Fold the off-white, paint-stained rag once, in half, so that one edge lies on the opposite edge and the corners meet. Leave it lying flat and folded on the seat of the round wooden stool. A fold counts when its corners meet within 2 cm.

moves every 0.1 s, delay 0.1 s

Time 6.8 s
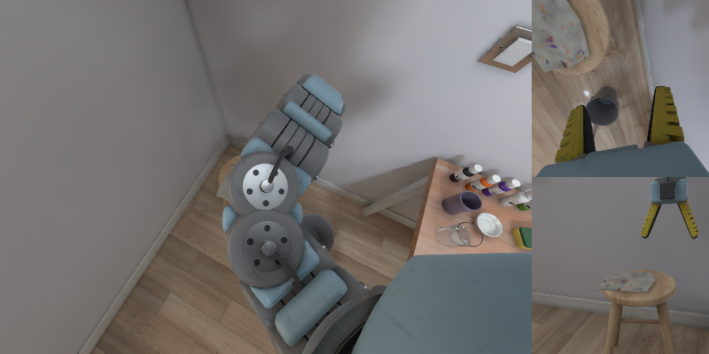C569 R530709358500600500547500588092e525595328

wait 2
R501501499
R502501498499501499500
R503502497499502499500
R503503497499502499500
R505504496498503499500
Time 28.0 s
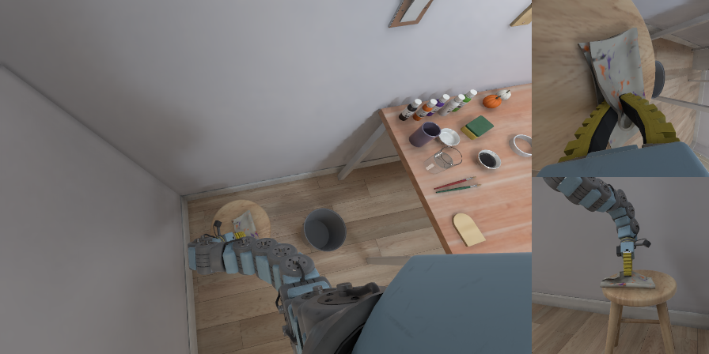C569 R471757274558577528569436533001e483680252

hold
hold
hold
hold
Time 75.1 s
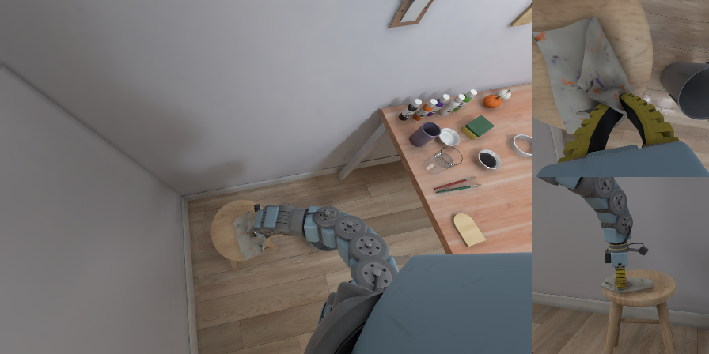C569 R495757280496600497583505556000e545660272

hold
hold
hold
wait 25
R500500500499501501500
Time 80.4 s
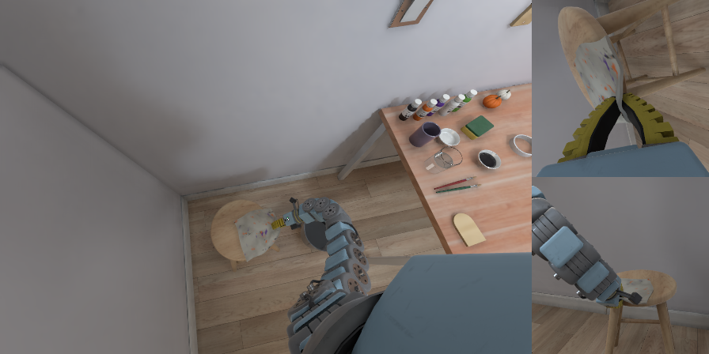C569 R509761286427564478562576518000e561680259

hold
hold
hold
hold
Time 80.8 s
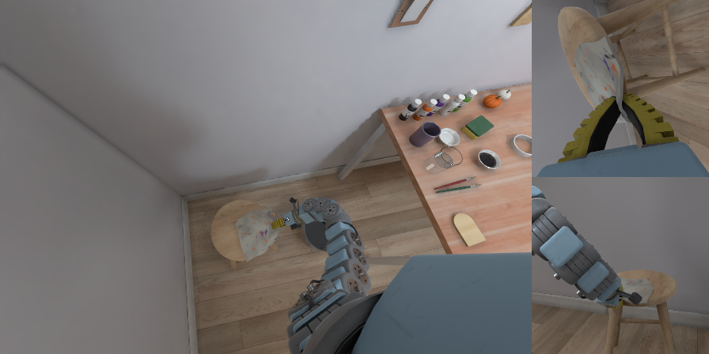C569 R509761286427564478562576518000e561680259

hold
hold
hold
hold
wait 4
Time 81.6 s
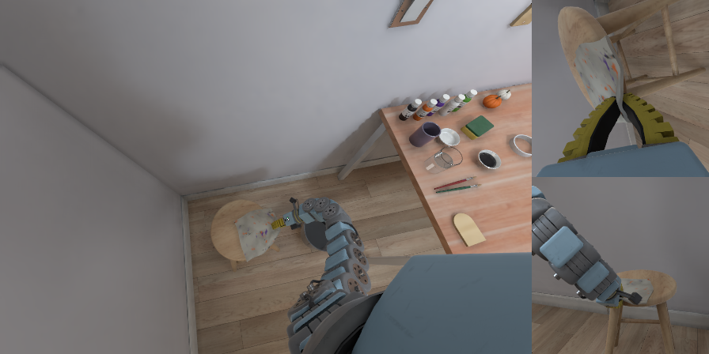C569 R509761286427564478562576518000e561680259

hold
hold
hold
hold
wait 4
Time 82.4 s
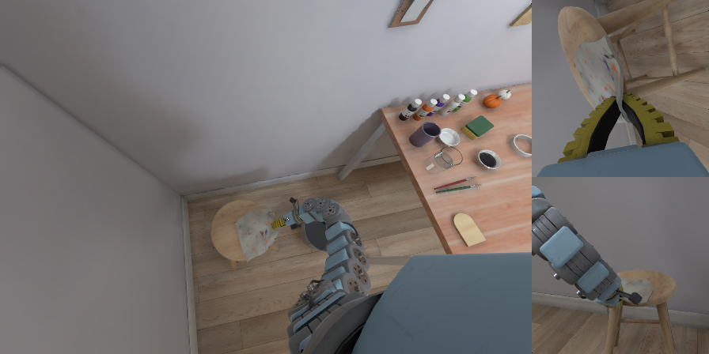C569 R509761286427564478562576518000e561680259

hold
hold
hold
hold
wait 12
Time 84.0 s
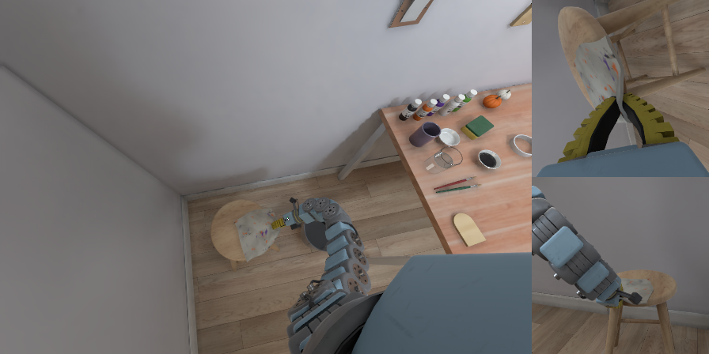C569 R509761286427564478562576518000e561680259

hold
hold
hold
hold
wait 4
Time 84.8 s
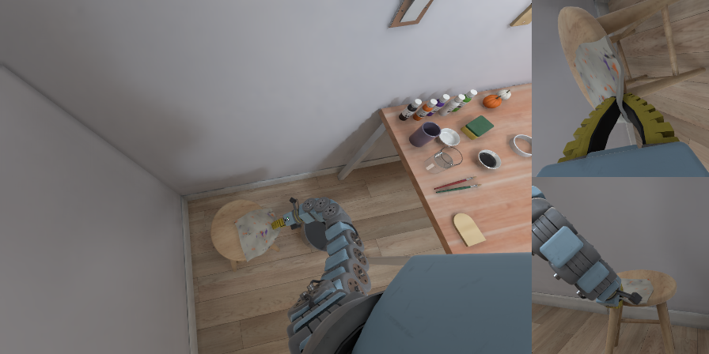C569 R509761286427564478562576518000e561680259

hold
hold
hold
hold
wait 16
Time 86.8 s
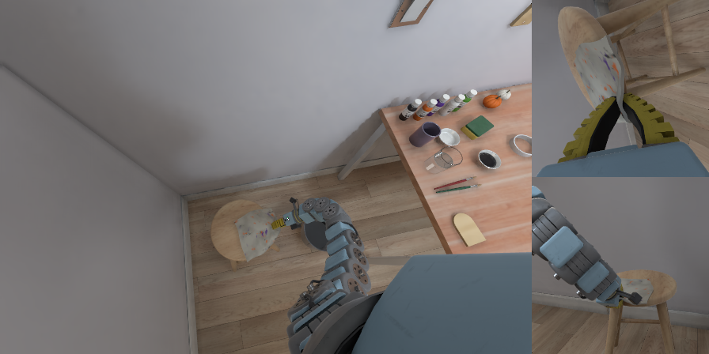C569 R509761286427564478562576518000e561680259

hold
hold
hold
hold
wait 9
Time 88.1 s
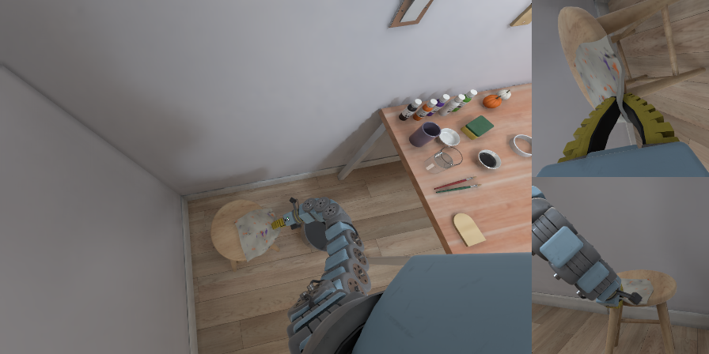C569 R509761286427564478562576518000e561680259

hold
hold
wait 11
R500500500500500500522
hold
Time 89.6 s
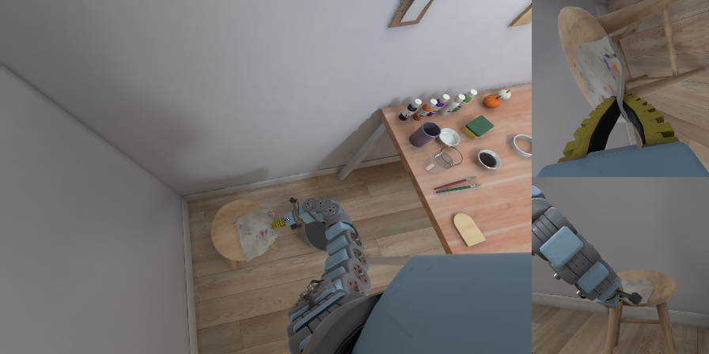C569 R509761286427564478562576518004e561680259

hold
hold
R502500501500500500507
R512498503
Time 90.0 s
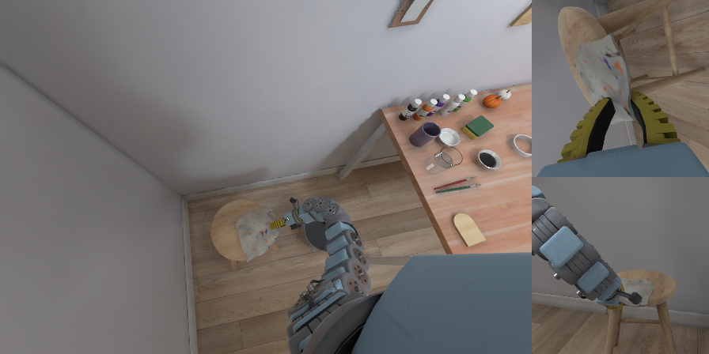C569 R509761286427564478562576518031e561680259

R520494506
R521488506
R514483505500500499484
R500482501501500497500
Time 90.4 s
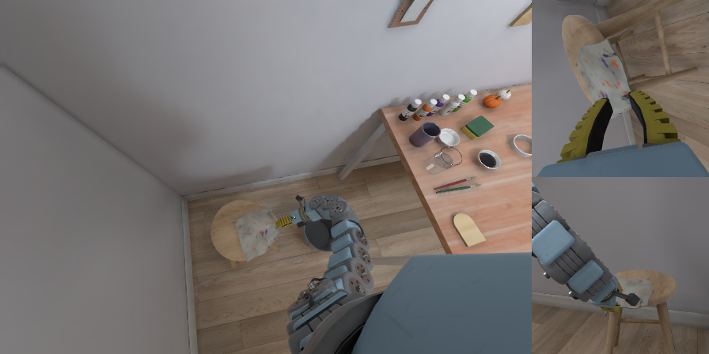C569 R517756289427565479563576518031e566676259

R486483497502500494500
R477484493502500493500
R474483494502500492483
R468485496503500489500
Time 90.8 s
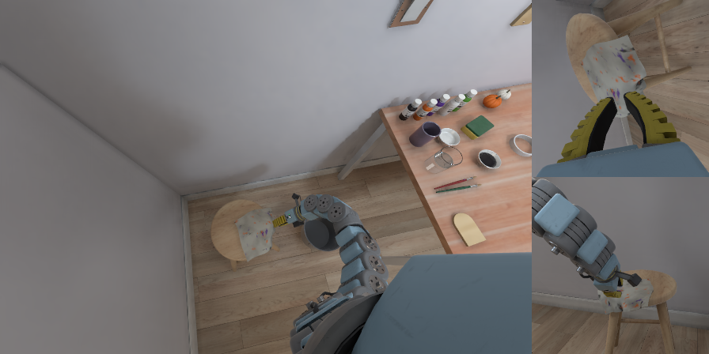C569 R509749287436574481571567520007e568670254

R459490498505500486500e485486508
R452498499505500485500e472498510
R450505501505501485500e460510511
R457509503505501487500e461512511
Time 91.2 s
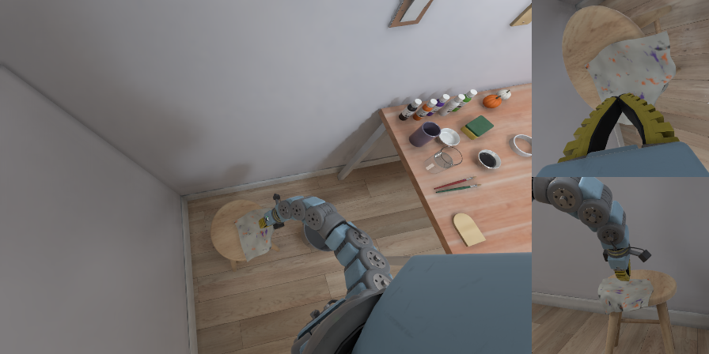C569 R490748286455588486585547524000e557668259

R466510501504500490500
R475512499503500491500
R477513498503500492500
R482515499502500494500
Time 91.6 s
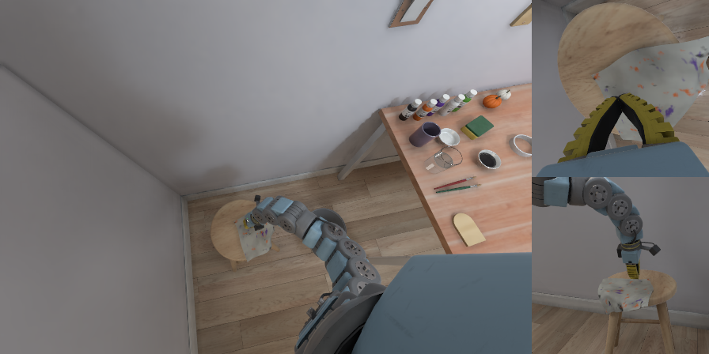C569 R477753287468594491591533526000e543673263

R490518501
R497517502
R499511501
R496506502
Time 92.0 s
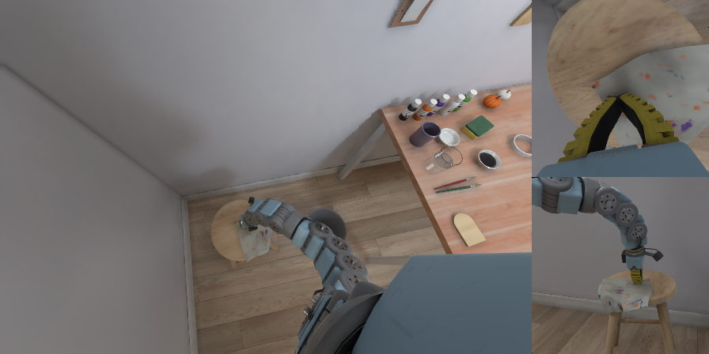C569 R474760287471595491591531527000e538677263

R491502505
R485500509
R481501511
R479500512
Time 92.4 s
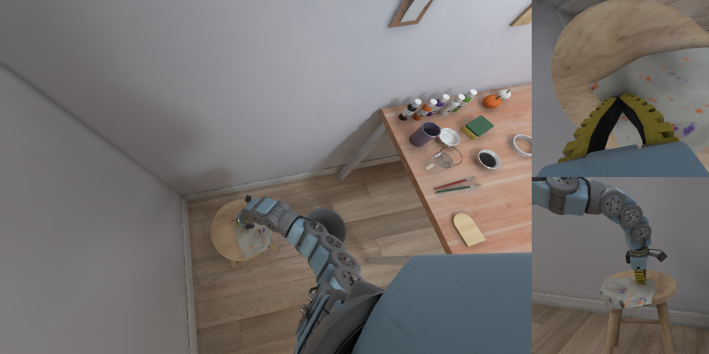C569 R469761290471595491591531526000e532678266

R479500512
R479500512
R482501511
R487501508
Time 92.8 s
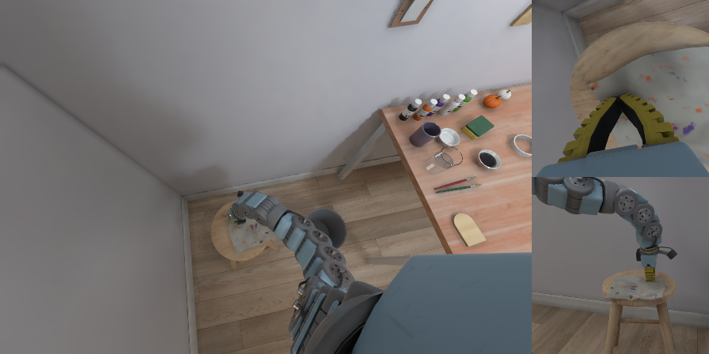C569 R460761296471595491591531526000e523679270

R491500505
R494493503
R498483502501500501516
R506476501500500502500e516488504
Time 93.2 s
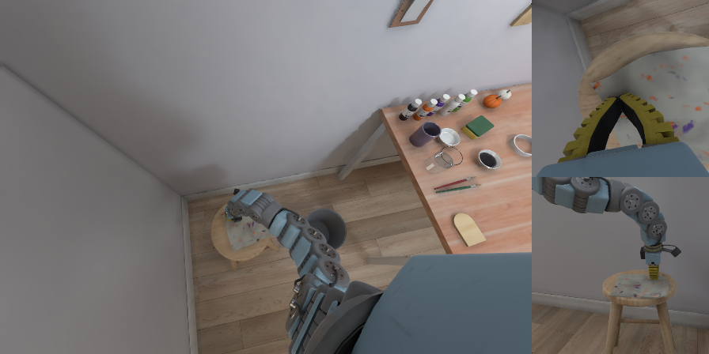C569 R458757297471595492591531527000e522677271

R515475499498500504500
R521474498498500505500
R522475497498500505514
R529475496497499507500
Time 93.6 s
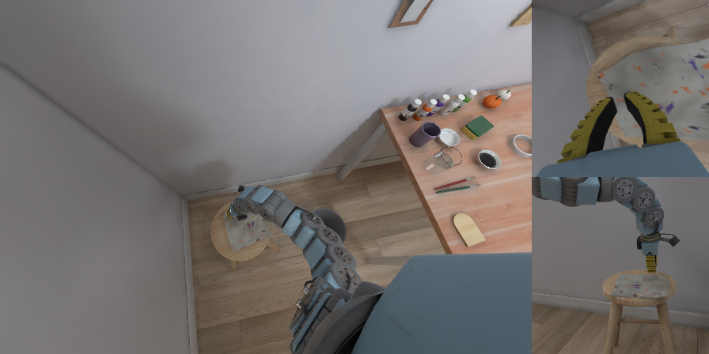C569 R466746296465593491590536526030e534671271

R536474496496498510517e547483492
R544479495495498512500e549485488
R546486494494498514518e545493481
R546496493494499516500
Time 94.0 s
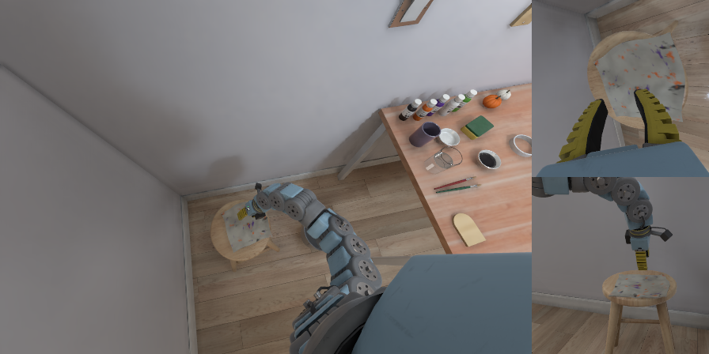C569 R483736294450585484581552526060e554666265

R545507494494499517500
R540518496494498516500e514524484
R532527497495498515500e499531492
R519527498496499512500e491526500
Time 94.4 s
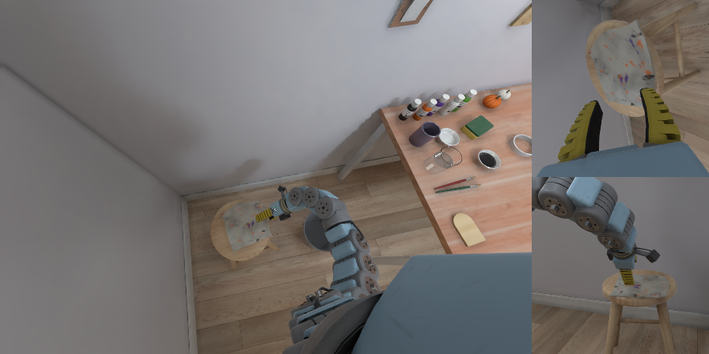C569 R501743292431569477565573522063e561675257

R508521497498499506500
R502513499
hold
hold
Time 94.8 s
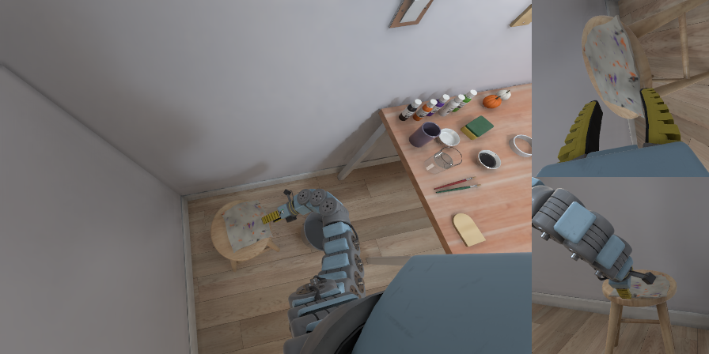C569 R503750292427564475560577521063e558680259

hold
hold
R498520502500498500493
R496538502500496500500
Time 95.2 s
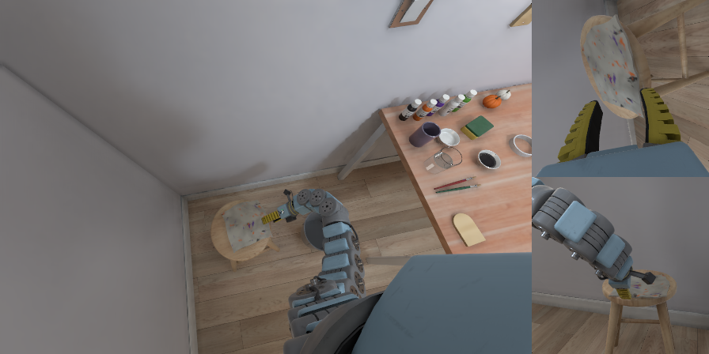C569 R503753292428564474560577522061e556681261

R494535502500497500500e477513520
R498525500500498498500e483509513
R502518499
R500512501
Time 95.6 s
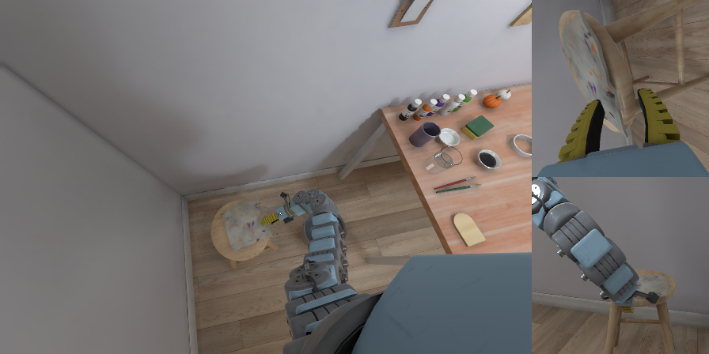C569 R501765292428564472559577523057e548685269

R500508499
R501504499500500499485
R503499501
R504495502500500500472
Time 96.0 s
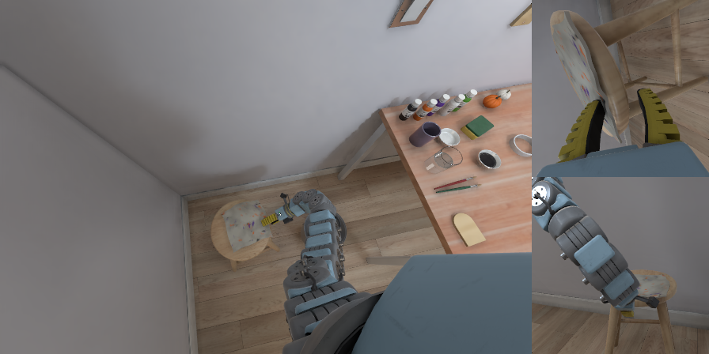C569 R501767292429564471560577523047e548685270

R507496502
R507496502501500499480
R505496501
R506497500500500499479
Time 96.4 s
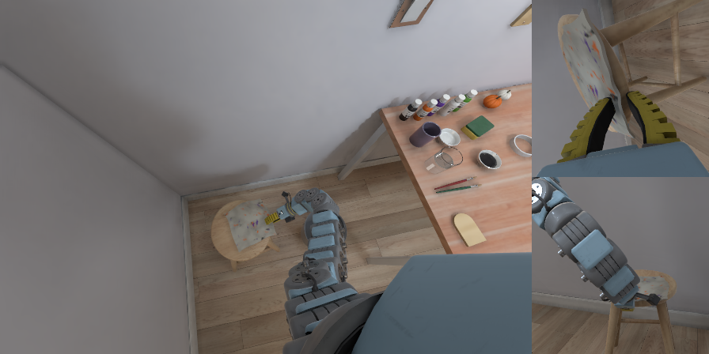C569 R504764293429564472560576524017e550684269

R506497501
R506498501
R504500500
hold
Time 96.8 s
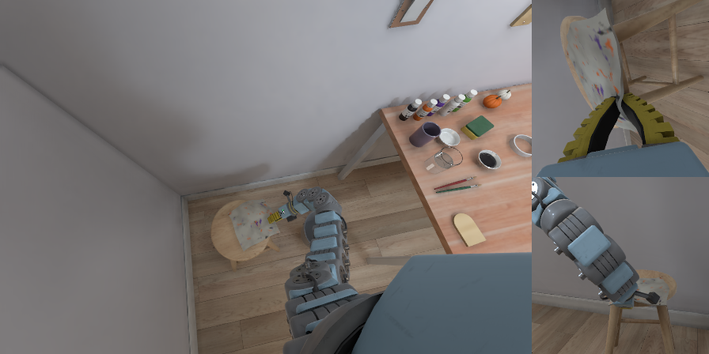C569 R505762294429564472560577524001e551683268

hold
R501501500
hold
hold
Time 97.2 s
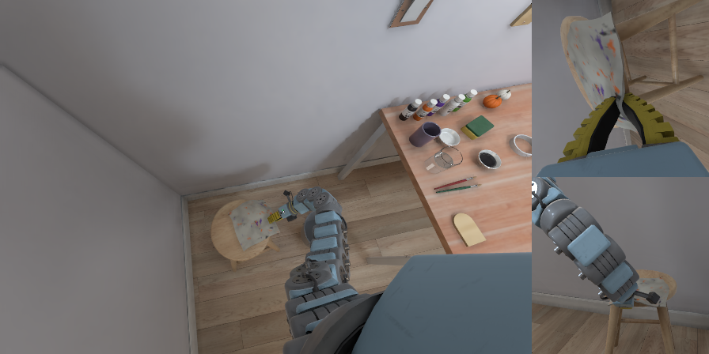C569 R505762294429564472560577524001e551683268

hold
hold
hold
hold
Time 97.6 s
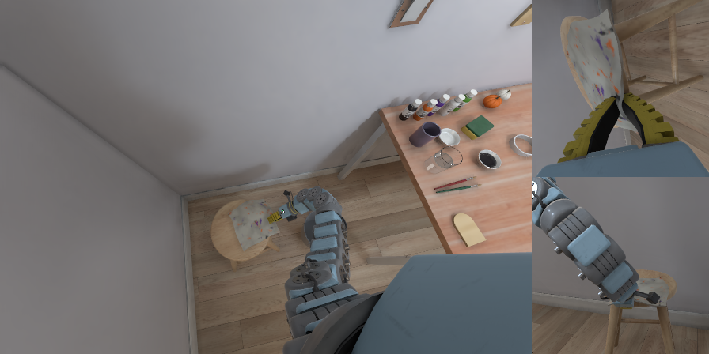C569 R505762294429564472560577524001e551683268

hold
hold
hold
hold
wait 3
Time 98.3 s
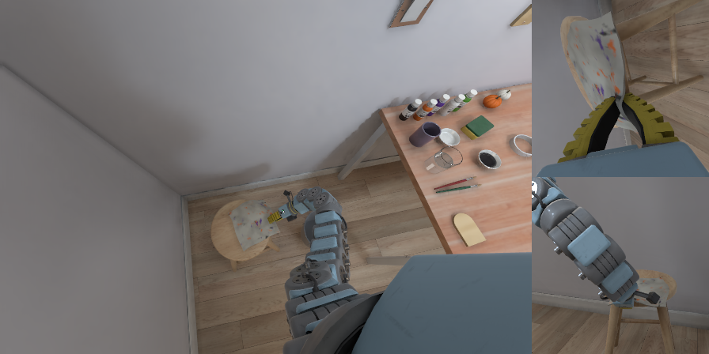C569 R505762294429564472560577524001e551683268

hold
hold
hold
hold
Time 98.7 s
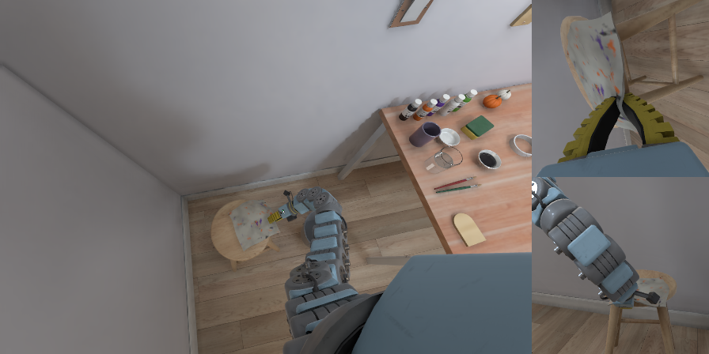C569 R505762294429564472560577524001e551683268

hold
hold
hold
hold
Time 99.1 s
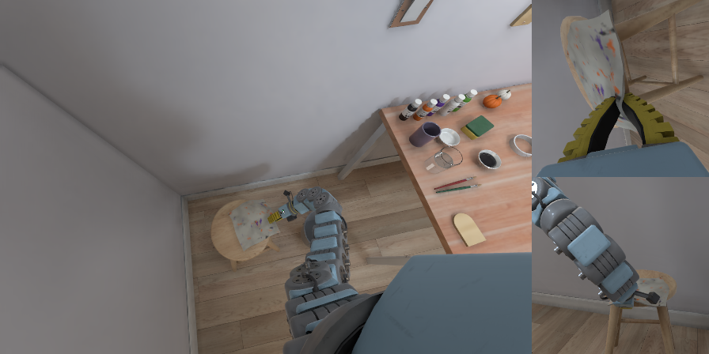C569 R505762294429564472560577524001e551683268

hold
hold
hold
hold
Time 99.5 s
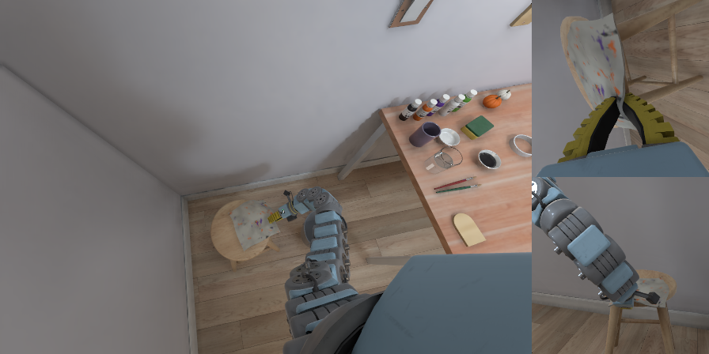C569 R505762294429565472560576524001e551683268

hold
hold
hold
hold
hold
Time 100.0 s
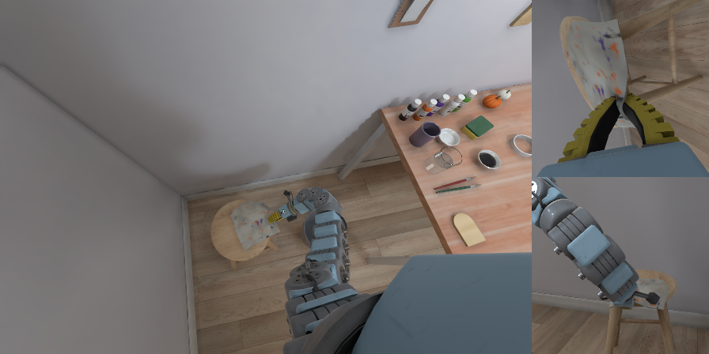C569 R505762294429565472560576524001e551683268

hold
hold
hold
hold
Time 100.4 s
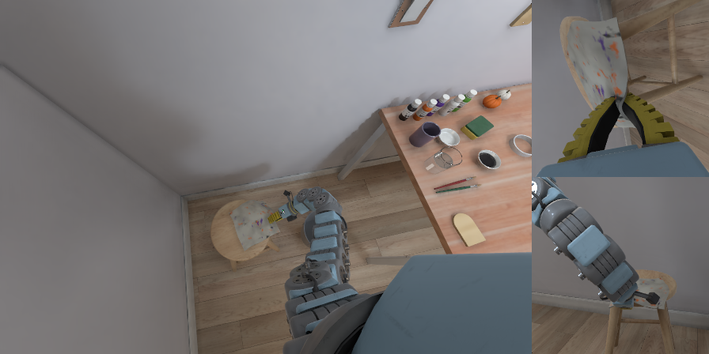C569 R505762294429565472560576524001e551683268

hold
hold
hold
hold
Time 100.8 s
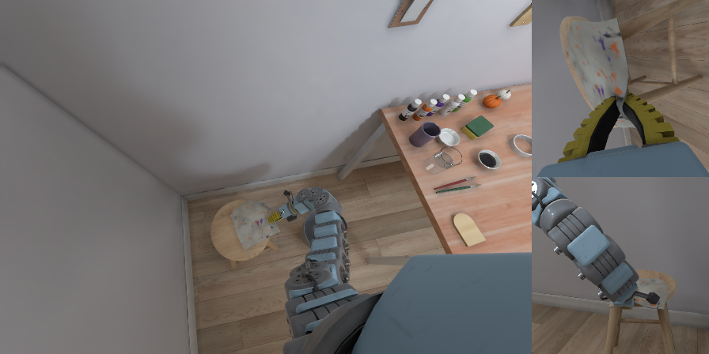C569 R505762294429565472560576524001e551683268

hold
hold
hold
hold
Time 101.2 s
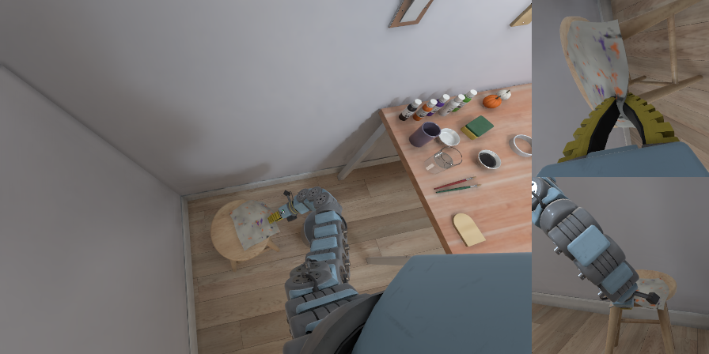C569 R505762294429565472560576524001e551683268

hold
hold
hold
hold
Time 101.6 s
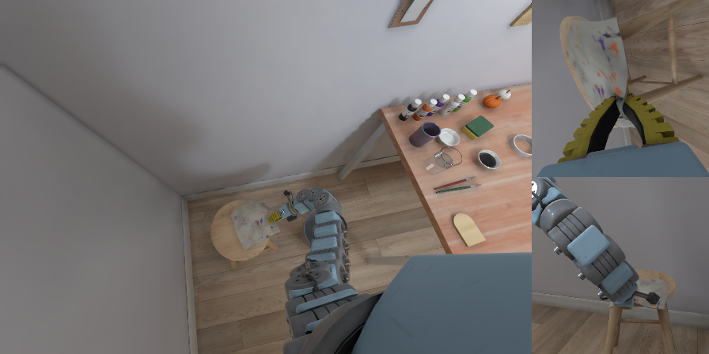C569 R505762294429565472560576524001e551683268

hold
hold
hold
hold
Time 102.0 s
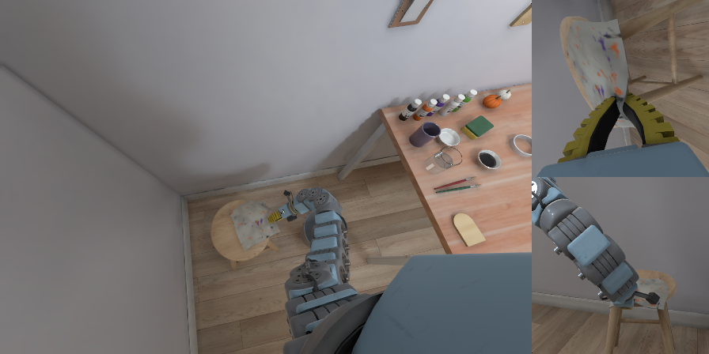C569 R505762294429565472560576524001e551683268

R497496499502500495500
R494492497504500490500e508494479
R491489494505499489500e509490480
R490488494505499488500
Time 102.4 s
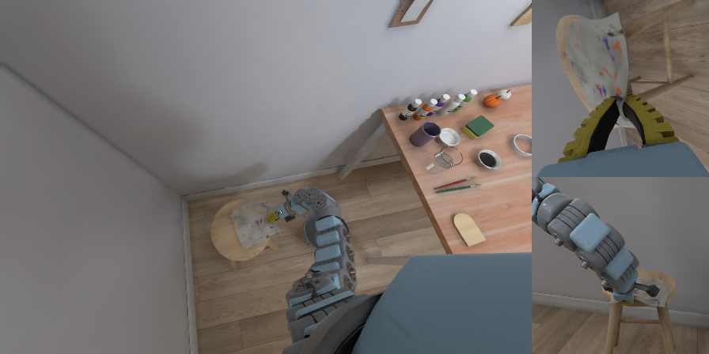C569 R503759292438574474569567528001e554681262

R487488494506499486500
R485490492506499486500
R485492493507499486500
R484493493507498486500
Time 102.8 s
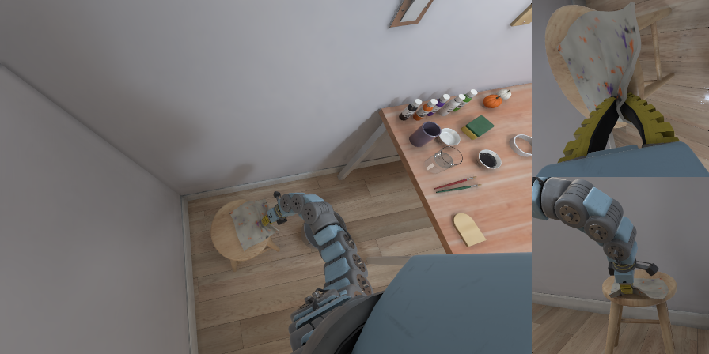C569 R498755290457588481581547534001e553676257

R484495491506498486500
R484497493506499486500
R485498494507499486500
R485500493507499486500
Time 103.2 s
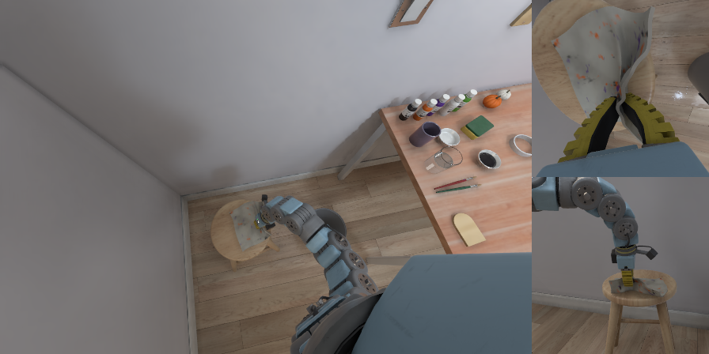C569 R491753286478597490588524540001e546674256

R486503492506499485500
R486504493506499485500
R486504494507498485500
R487505493507498485500
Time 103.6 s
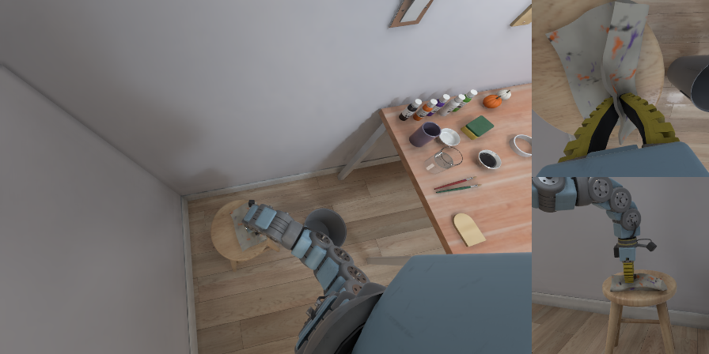C569 R484755283500600500590500543001e533677256

R488506493507499485500
R487505494507499485500
R487504494507499485500
R486503495507499485500
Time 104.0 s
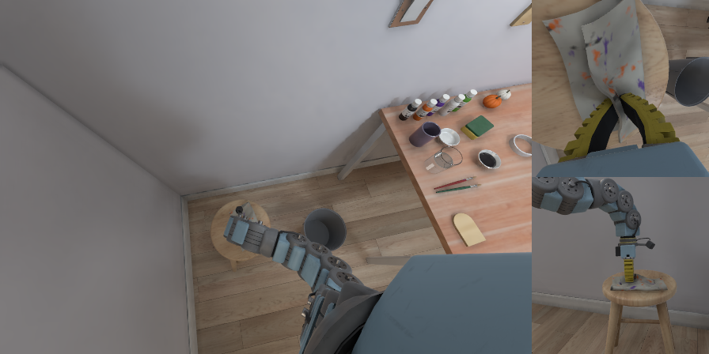C569 R479757281522597511587475543001e517680255

R488502494507498485500
R488500493508498485500
R489499494508499485500
R488499495507499485500
